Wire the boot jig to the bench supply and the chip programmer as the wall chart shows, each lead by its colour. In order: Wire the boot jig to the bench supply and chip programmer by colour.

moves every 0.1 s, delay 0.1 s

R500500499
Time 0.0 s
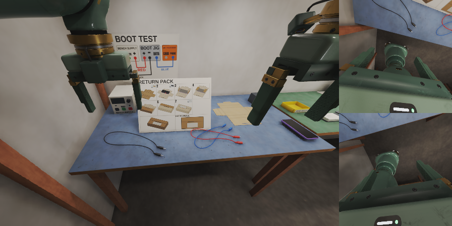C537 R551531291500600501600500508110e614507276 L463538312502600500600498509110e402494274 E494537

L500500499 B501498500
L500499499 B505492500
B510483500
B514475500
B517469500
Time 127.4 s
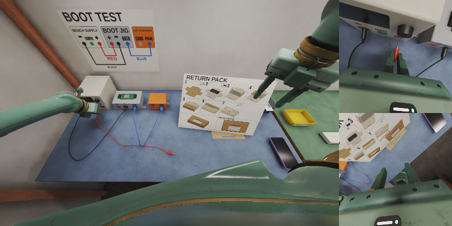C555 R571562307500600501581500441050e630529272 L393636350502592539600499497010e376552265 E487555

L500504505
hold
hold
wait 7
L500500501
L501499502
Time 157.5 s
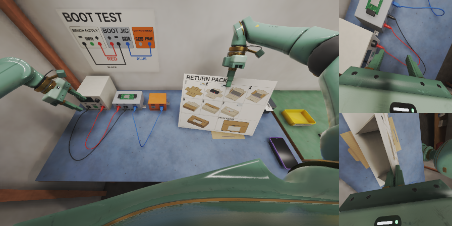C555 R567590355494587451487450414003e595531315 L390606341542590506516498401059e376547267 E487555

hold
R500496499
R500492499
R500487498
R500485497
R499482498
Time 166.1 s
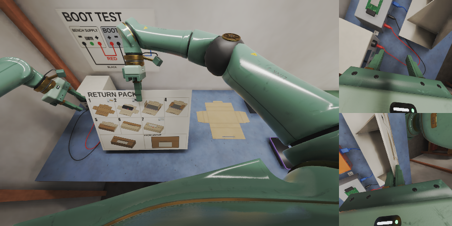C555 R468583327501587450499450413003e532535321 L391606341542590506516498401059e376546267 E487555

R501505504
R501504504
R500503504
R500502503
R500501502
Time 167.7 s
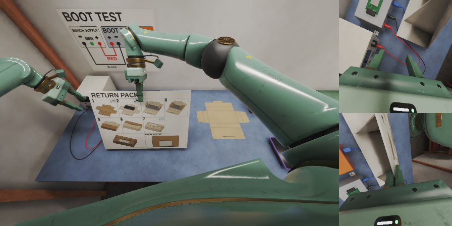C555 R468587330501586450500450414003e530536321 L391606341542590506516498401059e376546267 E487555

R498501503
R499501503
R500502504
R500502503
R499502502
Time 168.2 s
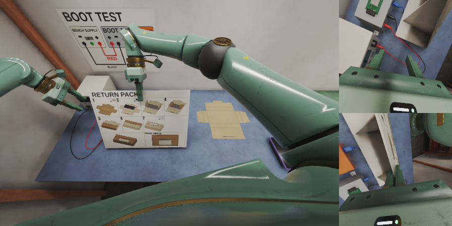C555 R467588332501586450500450414003e527536320 L391606341542590506516498401059e376546267 E487555

R499502501
hold
hold
hold
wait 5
R500500500501500500540
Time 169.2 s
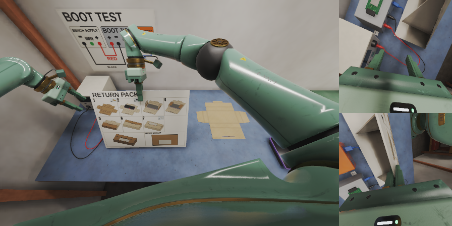C555 R467588332501586450499450414003e526536319 L391606341542590506516498401059e376546267 E487555

R500500500501500500540
R500500500500500500533
hold
hold
hold
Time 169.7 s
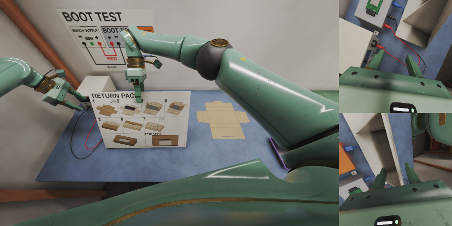C555 R467589333501587450499450413050e526537319 L391606341542590506516498401059e376546267 E487555

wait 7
R501496501 L500498499
R501491503 L500497498
R501486505 L500496497
R501483507 L500495497
R501478509 L500494496
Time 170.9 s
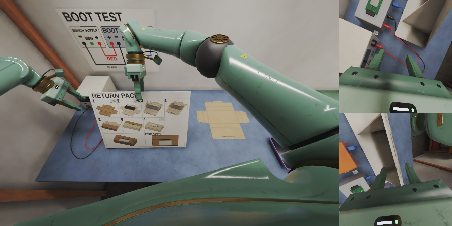C555 R467583335501587450499450413050e525533319 L390604340542590506516498401059e375545266 E487555

R503475509 L500493495500499500500
R509476506502500500500 L500493495
R515478502503499500500 L500493495
R521480499504499501500e534490513 L500492495500500501500
R523481496504499501500e538493512 L500492495
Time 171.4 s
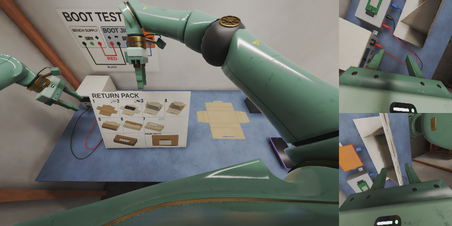C555 R473572338501589454500454411050e531526321 L390601338542591506517499402059e373543262 E487555

R524481495505499500500 L499492494500499500500
R523480495505499500500 L499492494
R523480495504499500500 L499492495500499500500
R523482495504499500500 L500493495
R524483494504498500500 L499493495
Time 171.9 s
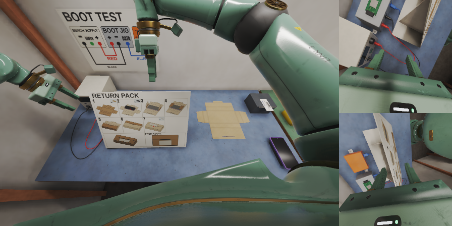C555 R485562335501593462502462407050e549520324 L390597336541591507519499402059e370541259 E487555

R525485493504498500500 L499492494
R526487492504497500500 L499492494500499501500
R526490491504497500500 L499493494
R527494489504497500500 L499493494
R527497488505496500500 L500493494
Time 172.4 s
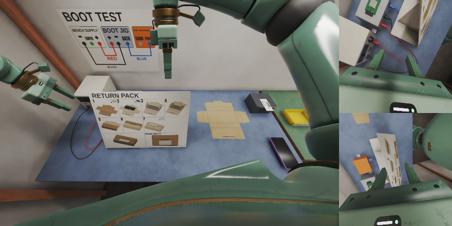C555 R499556331502595470507470405050e565516323 L389593333540591507520499402059e368540256 E487555

R528498487505496500500 L500493495500499500500
R527499487504496501500 L500493495
R527499486504496501500e530503494 L499493494
R527498486504496500500e529503492 L499493494
R528498486505496500500 L499493494
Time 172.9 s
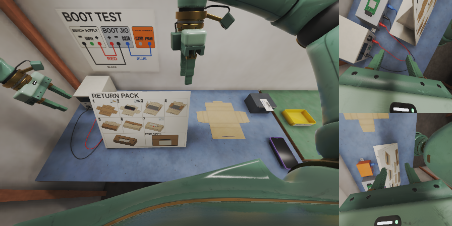C555 R514555324503598480514480403050e581517319 L388590330540591508521499402059e367538253 E487555

R528498487505496500500 L499493495500499501500
R527498487504496501500 L500492495
R526498487504495501500 L500492495
R523498489504496500500 L500493495500499500500
R519499491503497500500 L500494496
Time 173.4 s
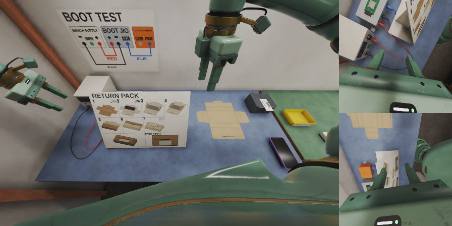C555 R526555318502599489522488403050e594517314 L388587328539592508522499402059e366537251 E487555

R515499494502498500500 L499496497
R511500496 L500497498
R506500498501499500500
L500499500
R500499499
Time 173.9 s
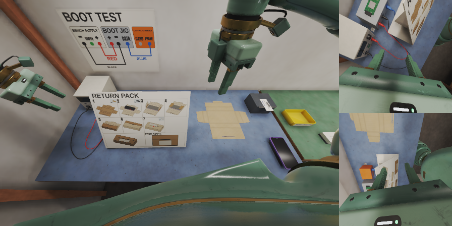C555 R532555315502600492525492403050e601517309 L388585327539592508523499403059e365536249 E487555

hold
hold
hold
hold
hold
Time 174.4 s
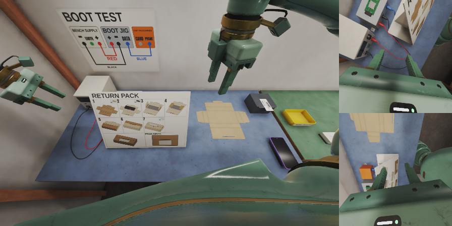C555 R532555315502600492525492403050e601517309 L388585327539592508522499403059e365536249 E487555

hold
hold
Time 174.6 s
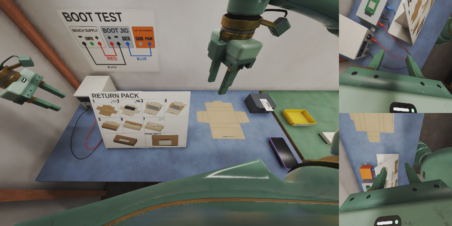C555 R532555315502600492525492403050e601517309 L388585327539592508522499403059e365536249 E487555

hold
hold
hold
hold
hold
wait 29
done
